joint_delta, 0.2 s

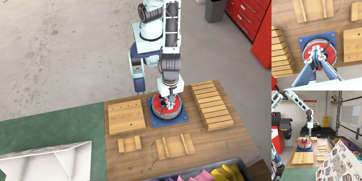R joints -18 34 -25 102 18 48 -21, 524 -6 135, 0 0 -100, 10 -100 0, 0. Torso joints 430. Base. Camera 1023 -134 903, -63 -2 -77, 13 98 -13

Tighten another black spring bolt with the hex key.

R534447510588479453406500 B500500500
